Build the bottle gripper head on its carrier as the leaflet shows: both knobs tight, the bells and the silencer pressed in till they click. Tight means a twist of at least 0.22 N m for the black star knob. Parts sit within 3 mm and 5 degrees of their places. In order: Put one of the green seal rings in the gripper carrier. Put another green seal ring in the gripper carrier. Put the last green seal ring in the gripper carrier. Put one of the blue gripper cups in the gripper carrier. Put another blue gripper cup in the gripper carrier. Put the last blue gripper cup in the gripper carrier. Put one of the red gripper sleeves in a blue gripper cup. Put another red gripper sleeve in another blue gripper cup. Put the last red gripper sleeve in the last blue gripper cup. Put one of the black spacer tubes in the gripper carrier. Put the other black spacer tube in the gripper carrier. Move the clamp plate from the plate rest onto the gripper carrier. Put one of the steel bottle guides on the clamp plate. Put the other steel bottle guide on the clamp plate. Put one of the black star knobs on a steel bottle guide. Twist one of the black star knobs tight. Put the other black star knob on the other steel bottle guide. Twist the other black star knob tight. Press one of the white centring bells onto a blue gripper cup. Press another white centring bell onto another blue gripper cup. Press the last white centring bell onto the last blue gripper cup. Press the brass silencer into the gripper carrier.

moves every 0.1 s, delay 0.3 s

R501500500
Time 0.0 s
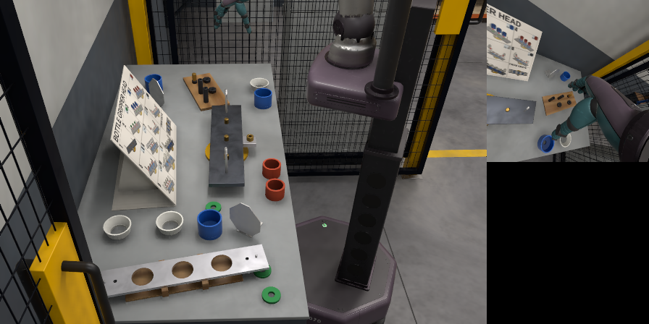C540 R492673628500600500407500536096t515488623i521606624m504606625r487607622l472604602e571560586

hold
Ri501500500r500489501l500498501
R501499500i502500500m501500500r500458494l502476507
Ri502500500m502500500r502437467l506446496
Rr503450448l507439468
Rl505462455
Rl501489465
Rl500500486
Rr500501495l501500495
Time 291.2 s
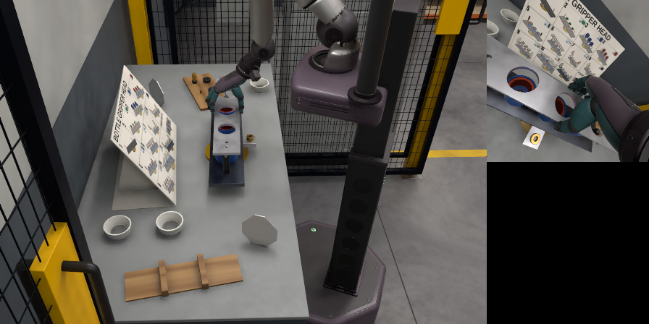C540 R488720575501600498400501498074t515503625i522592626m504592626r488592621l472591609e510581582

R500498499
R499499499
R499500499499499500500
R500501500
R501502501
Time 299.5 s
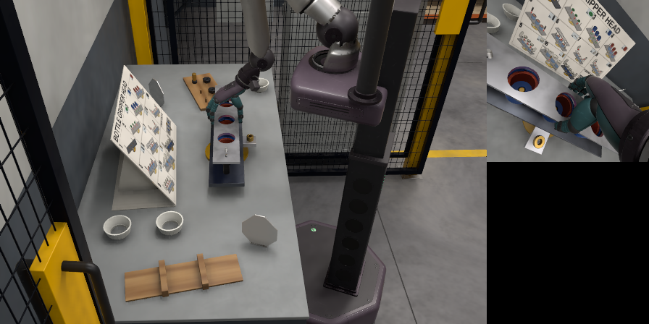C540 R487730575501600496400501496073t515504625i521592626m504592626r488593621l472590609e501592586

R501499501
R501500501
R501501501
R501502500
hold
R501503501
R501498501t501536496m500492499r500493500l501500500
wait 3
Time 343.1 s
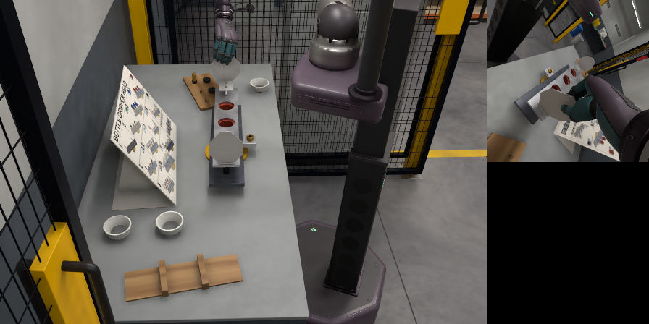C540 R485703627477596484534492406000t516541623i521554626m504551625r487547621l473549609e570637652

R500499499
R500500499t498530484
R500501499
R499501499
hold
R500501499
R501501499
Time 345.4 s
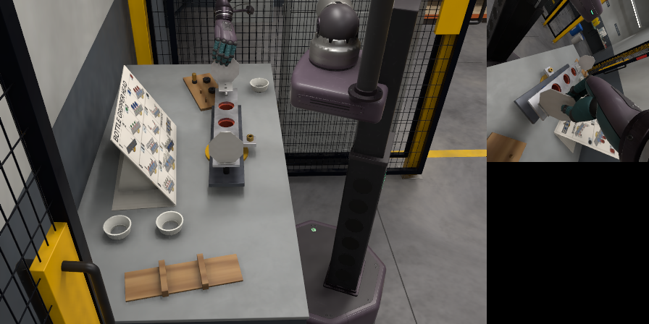C540 R485704627477596484533492406000t516541624i521554625m504551625r487548621l473549609e570637652

R501501499
R501501498
R501501499
R500501499
R500501499
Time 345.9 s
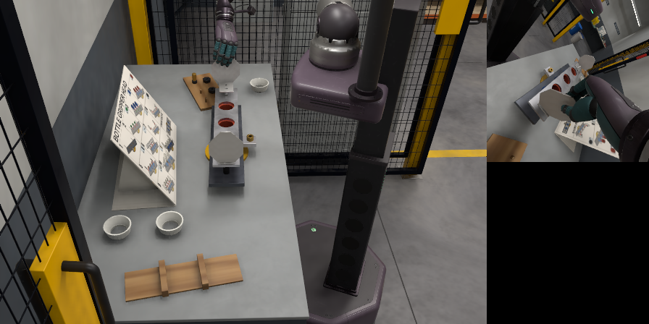C540 R486705627477596484532492406000t516541624i522554625m504551625r487548621l473549609e570637652

R500501499
R501502499
R501504499
hold
hold
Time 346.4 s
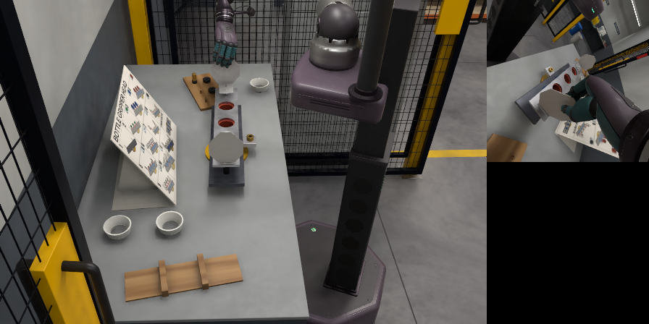C540 R485706627477596484532492406000t516541624i522554625m504551625r487548621l473549609e570638652

hold
R501499498
R501500498500501500500
R502500499500503500500
R502501499
R502502499
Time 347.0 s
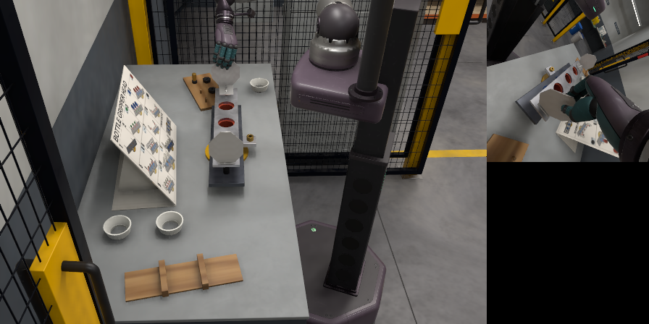C540 R485707627477596484532492406000t516541624i522554625m504551625r487548621l473549609e570639652

R502502499i498476488m500492496r501495498
R501502499
R501501499
R501501499
R500501499
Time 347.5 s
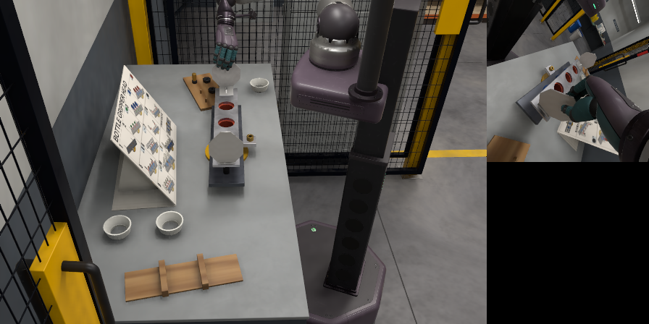C540 R486708627476596485529492405000t516541624i521554625m504551625r487548621l473549609e571639652

R500502499
R500502498
R501502499
R501501499
R501501500
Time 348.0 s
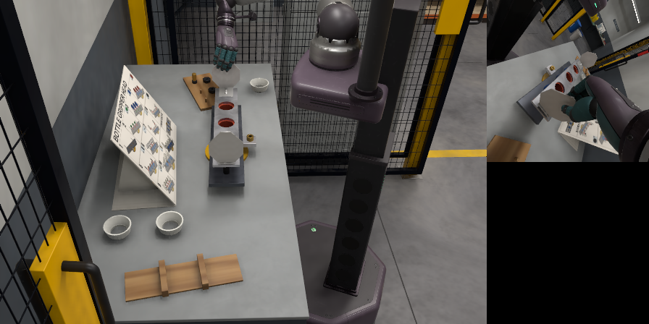C540 R486710627476596485529492405000t515541624i520554626m503550625r487547621l473549609e571640652

R501501499
R501501499
R501501499
hold
R501498499
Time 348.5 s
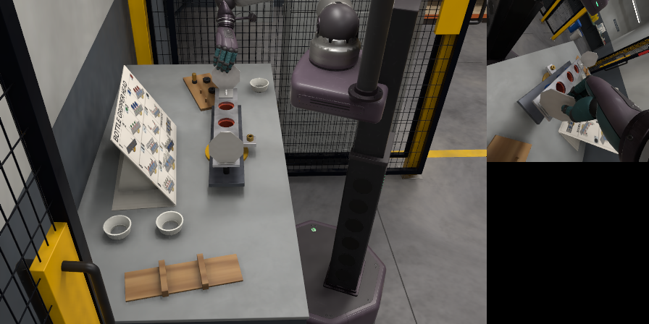C540 R486711627476596485529492405000t515541624i520554626m503550625r487547621l473549609e571640652

hold
hold
Rt497529485i499476486m502492495
R501499499
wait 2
R500499499
Ri498476487m500493496
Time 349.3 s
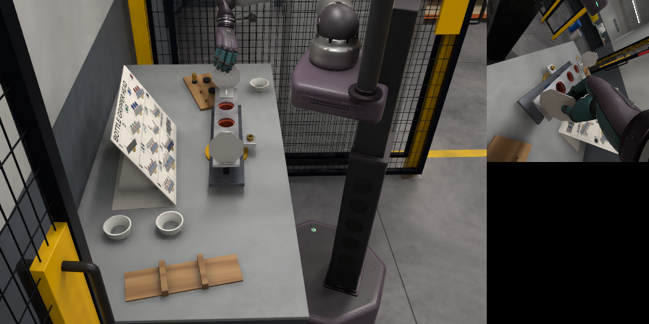C540 R486711627476596485529492405000t515541624i521554625m505551625r487547621l473549609e571640652

R499500499
R500501499
hold
R501502499
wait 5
R500501498t498520492i499484493m501495498r501496498
R501500498t499505499i500496499m500499500r500499500
R501499498t500499500i501502500m500501500r500502500l500502500
R501498498t501497500i501503500m500503500r500504500l500504500
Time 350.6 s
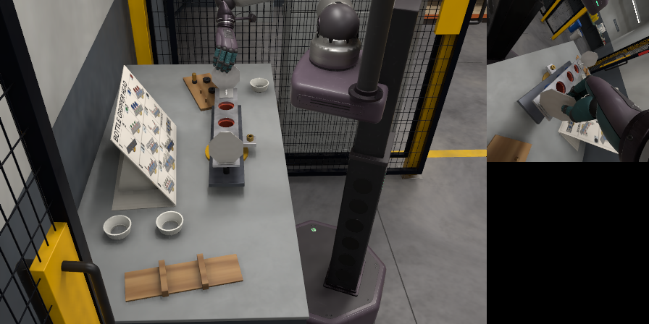C540 R485711627476596485529492405000t515541624i520554625m504551625r487547621l473549609e570640652

Rt500494499i501506499m500509499r500508500l499507500
Rt500480499i501521500m500523500r499520500l499520501
Rt500479500i501518500m500517500r500524500l500524500
Rt500486500m500513500r501518500
Rt500496501i500503500
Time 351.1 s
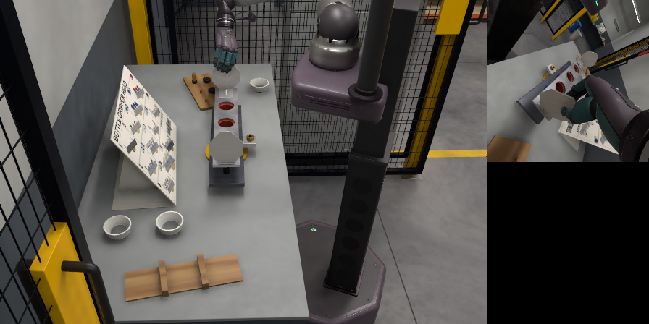C540 R486711627476596485529492405008t515535624i520559625m504558625r487554621l472555609e570640652

R501499499l500503500
R501496500
R501489500
R500480500
R500471499
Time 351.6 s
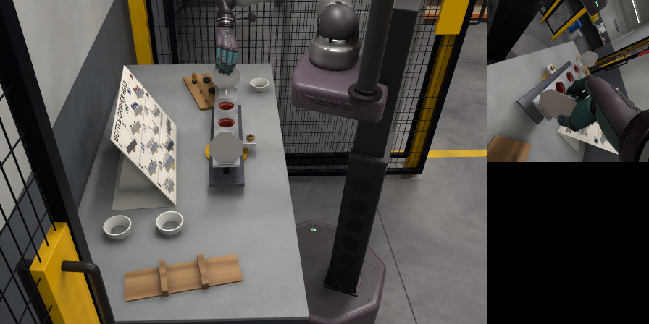C540 R486710627476596485529492405042t515518625i521575625m504575625r488575622l473578609e570640652

R500465499501501500500
R500463500501502500500
R499468505501504499500
R497478511501507497500e500490499
R494490517501511496500
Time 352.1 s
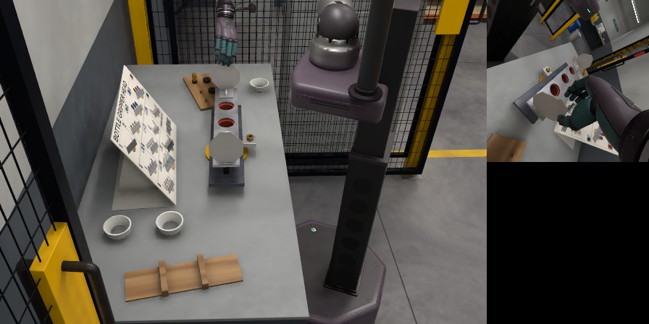C540 R486700627476596485529493405042t515519625i521575625m504575625r488575622l473578609e571635651

R492500522501515495500
R490506526501517494500
R490509528502518494500
R490511528502518494500
R491511528503518494500
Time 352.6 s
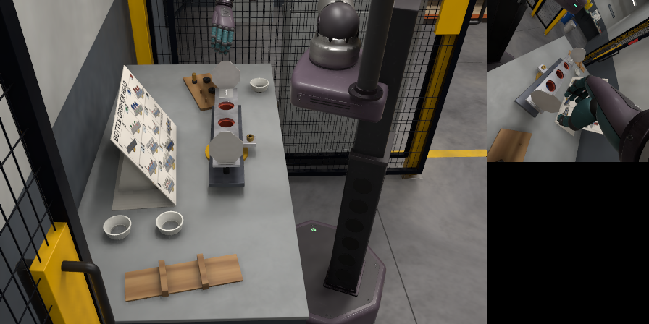C540 R483694634479597490514493401042t515519625i521575625m504575625r488575622l473578609e571630651

R491511528502518494500
R490511529502518494500
R489511528502517494500
R489509526503516494500
R491507521502514495500
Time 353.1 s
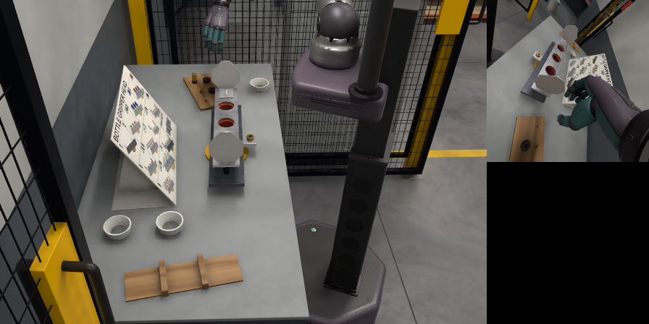C540 R479699647487599497488495401042t515519625i521575625m504575625r488575622l473578609e568630651

R493506517502512496500
R496504512501508498500
R498502506501504499500
hold
hold
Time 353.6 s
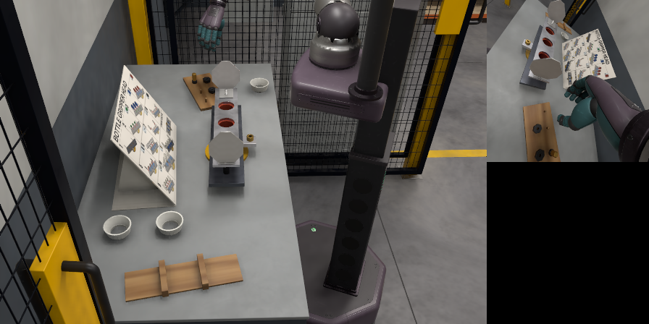C540 R475703657495600501466499406042t515519625i521575625m504575625r488575622l473578609e563631651

hold
Rt500499500i500501501
Rt500493501i499509502m500491497r500495498l500498500
Rt500482501i497519501m501477480r500480487l503484497
Rt500474499i495525498m502471461r502465464l506465481
Rt500477497i496520496m502480456r503472456l506465463
Rm501493472r502487465l503481459
